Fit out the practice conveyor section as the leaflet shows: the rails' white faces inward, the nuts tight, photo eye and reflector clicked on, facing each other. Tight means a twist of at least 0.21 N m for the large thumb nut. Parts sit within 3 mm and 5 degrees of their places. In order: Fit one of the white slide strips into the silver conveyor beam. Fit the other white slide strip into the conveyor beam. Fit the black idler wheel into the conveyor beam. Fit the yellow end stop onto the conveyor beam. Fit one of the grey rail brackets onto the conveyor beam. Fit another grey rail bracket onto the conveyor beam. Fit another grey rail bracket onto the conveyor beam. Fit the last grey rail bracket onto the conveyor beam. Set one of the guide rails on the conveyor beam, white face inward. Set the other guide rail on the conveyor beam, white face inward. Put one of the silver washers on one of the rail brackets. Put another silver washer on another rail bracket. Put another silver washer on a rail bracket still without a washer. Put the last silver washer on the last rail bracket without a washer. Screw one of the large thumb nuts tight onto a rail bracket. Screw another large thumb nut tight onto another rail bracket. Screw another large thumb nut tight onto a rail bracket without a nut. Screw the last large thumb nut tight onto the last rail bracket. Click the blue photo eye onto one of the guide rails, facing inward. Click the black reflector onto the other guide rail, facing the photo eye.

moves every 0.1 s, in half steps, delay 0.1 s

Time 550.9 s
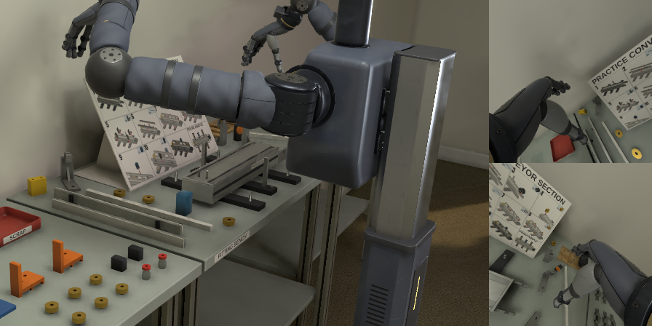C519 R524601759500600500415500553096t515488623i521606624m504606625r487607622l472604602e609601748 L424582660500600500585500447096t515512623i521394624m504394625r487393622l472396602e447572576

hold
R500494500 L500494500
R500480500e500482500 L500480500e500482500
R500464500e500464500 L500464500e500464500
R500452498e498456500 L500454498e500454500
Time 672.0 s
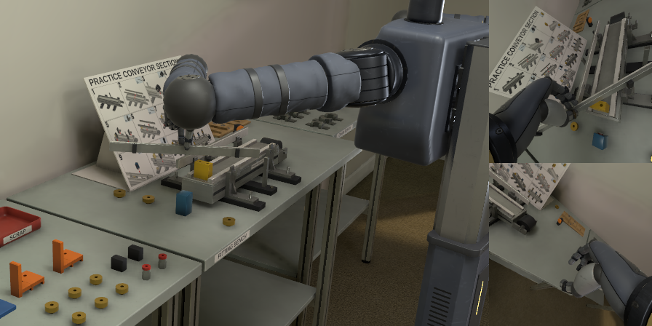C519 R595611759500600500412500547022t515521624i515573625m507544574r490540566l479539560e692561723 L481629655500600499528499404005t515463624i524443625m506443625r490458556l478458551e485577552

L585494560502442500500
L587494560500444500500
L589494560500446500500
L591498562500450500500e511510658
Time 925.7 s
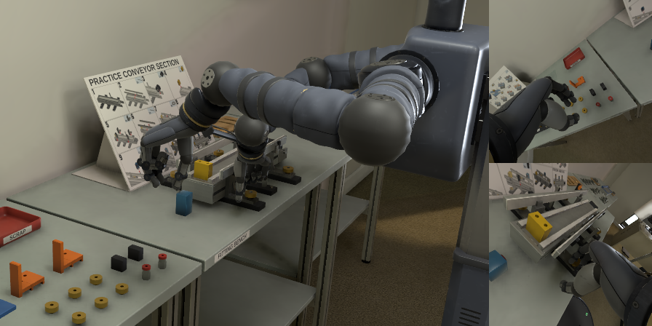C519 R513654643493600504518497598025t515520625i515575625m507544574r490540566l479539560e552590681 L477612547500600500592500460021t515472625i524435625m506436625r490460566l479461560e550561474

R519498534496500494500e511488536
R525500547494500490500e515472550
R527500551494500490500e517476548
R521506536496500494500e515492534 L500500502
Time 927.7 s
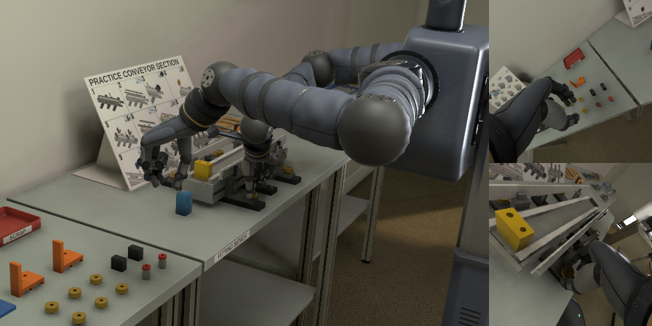C519 R519657654500600501518499598014t515527625i515567626m507544574r490540566l479539560e556587691 L477612547500600500592500460021t515472625i524435625m506436625r490460566l479461560e550561474

Rt501509498i501489497m500500499r500500499l500500499
Rt501515496i502482495m500500497r500500497l501500497
Rt502517495i503481494
Rt502518495i503480494m500500497r500500497
Ri503481494m500500497r500500497l501500497
Rm500500497
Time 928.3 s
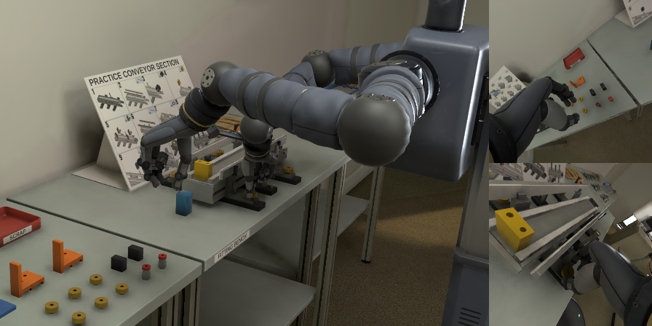C519 R519657654500600501518499598012t515528624i515565626m507544570r490540562l479539557e556587691 L477612547500600500592500460021t515472625i524435625m506436625r490460566l479461560e550561474

Rm500500497r500500497
Rm500500497r500500497l500500498
hold
Rm500500497r500501498l500501498
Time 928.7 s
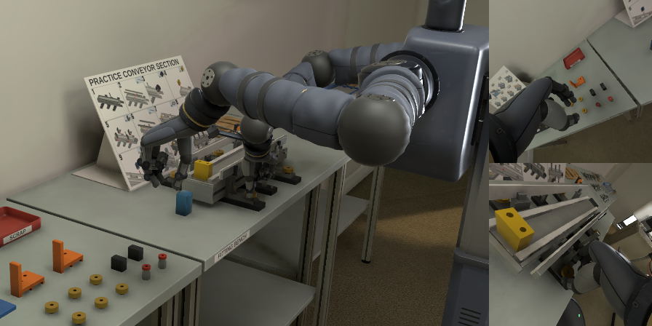C519 R519657654500600501517499598012t515528624i515565626m507544566r491540559l479539554e556587691 L477612547500600500592500460021t515472625i524435625m506436625r490460566l479461560e550561474

hold
hold
Rm500501498r499501499l500501499
hold
hold
Rr500502499l500501499
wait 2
Rt501514496i502486496m500500501r500499501l500500501
Rt500499500i500501500m500500502r500499502l500499502
Rt499495500i501505500m500500503r500499503
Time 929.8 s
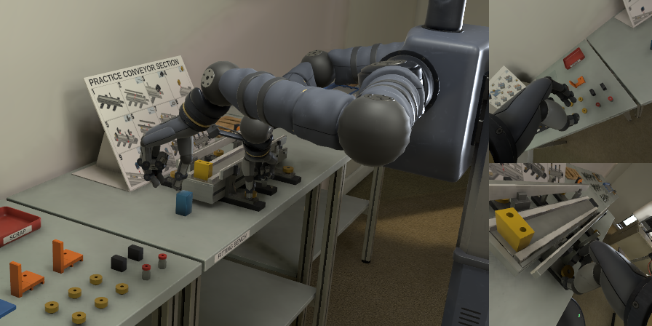C519 R519657654500600501517499598012t515528624i515565626m507545563r490542556l478542551e556587691 L477612547500600500592500460021t515472625i524435625m506436625r490460566l479461560e550561474

Rt494496500i505503500l501499502
Rt488500500i511499500m500500502r500499502l501500502
Rt485506500i514494500m500500502r500500502
Rt487508500i512493500r500500502
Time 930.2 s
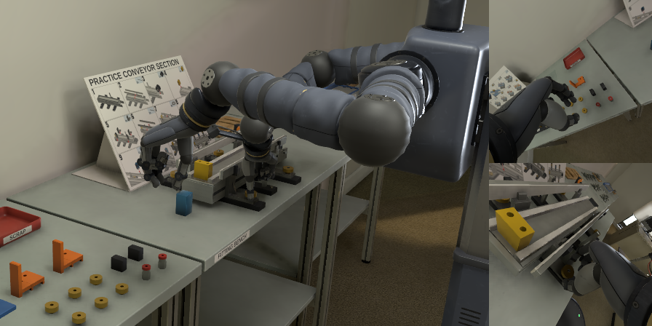C519 R519657654500600501518500598018t509524625i520569626m507545566r490541559l479541554e556587691 L477612547500600500592500460021t515472625i524435625m506436625r490460566l479461560e550561474

Rt497510500i505491499m500500502l500500501
Rt507514499i496487497
Rt514517498i491483495
Rt516511499i492487496r500500501l500499501
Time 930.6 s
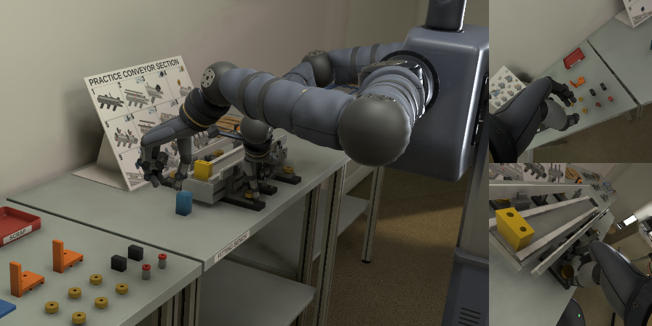C519 R519657654500600501518500598003t499534625i530559625m507545568r490541561l478541555e556587691 L477612547500600500592500460021t515472625i524435625m506436625r490460566l479461560e550561474

hold
Rt515511498i493487495m500500501
Rt516512497i493487494
Rt517513496
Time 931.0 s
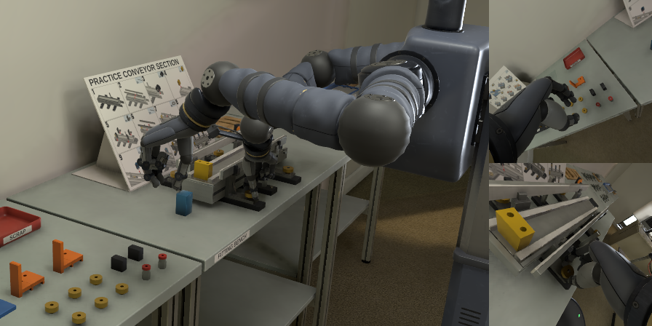C519 R519657654500600501517499598003t501534625i528560626m507545568r490541562l478540556e556587691 L477612547500600500592500460021t515472625i524435625m506436625r490460566l479461560e550561474

Rt517514496i493486494
Rt517515495i494485494
Rt517516495i494484494
R504498498498502498500t517517495i497484494
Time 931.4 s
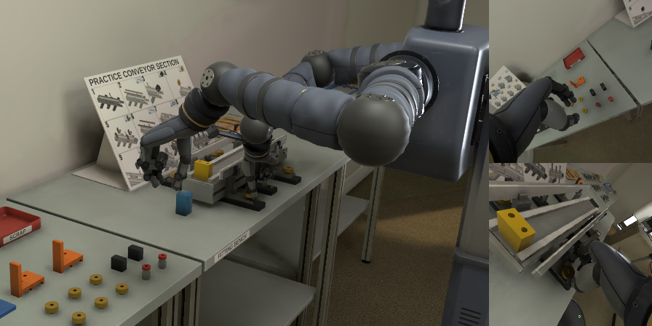C519 R518657654499600501517499599008t503531624i521562626m507545569r490541562l478540556e556587691 L477612547500600500592500460021t515472625i524435625m506436625r490460566l479461560e550561474

Rt511498501i495503500
Rt511496501i497505500
Rt510495501i498506500
Rt502497500i503503500
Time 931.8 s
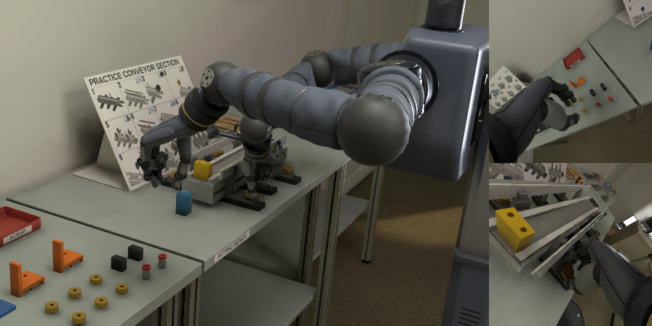C519 R519657654500600500517500599015t509526625i515567626m507545569r490541562l478540556e556587691 L477612547500600500592500460021t515472625i524435625m506436625r490460566l479461560e550561474

Rt492500500i509500500 L500500500
Rt486504500i514495500r500500501 L500500500
R500500500t485508500i513492500
Rt492509499i507491499
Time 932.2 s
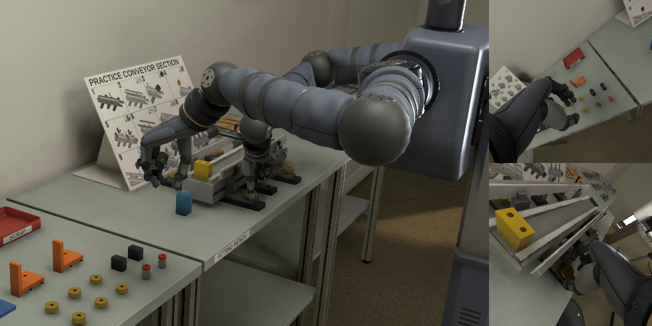C519 R519657654500600500518500598017t506525625i524568626m507545569r490541562l478540556e556587691 L477612547500600500592500460021t515472625i524435625m506436625r490460566l479461560e550561474

Rt503512499i498489498 L500500500
Rt512516498i493484495
Rt514516498i491482494
Rt515510499i492486495
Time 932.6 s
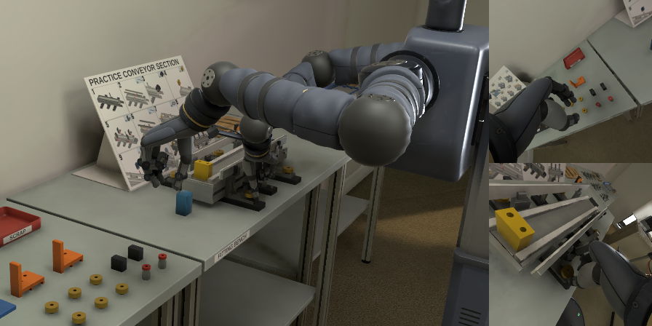C519 R519657654500600500518500598003t500534624i530560626m507545569r490541563l478540556e556587691 L477612547500600500592500460021t515472625i524435625m506436625r490460566l479461560e550561474

Rt515511499
Rt515511497i492486494
Rt516512497
Rt516513496i493485494
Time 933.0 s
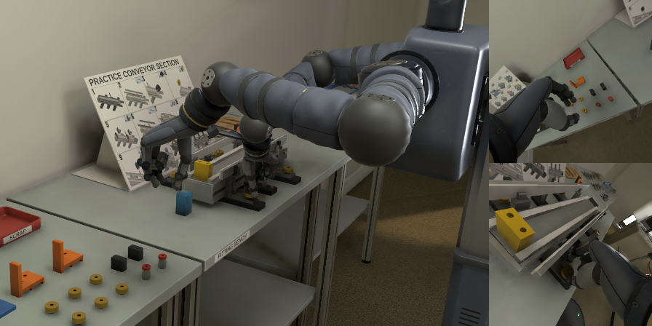C519 R519657654500600500518500598004t502533625i527561626m507545569r490541563l478540556e556587691 L477612547500600500592500460021t515472625i524435625m506436625r490460566l479461560e550561474

Rt517515495
Ri494484494
hold
Rt517517495
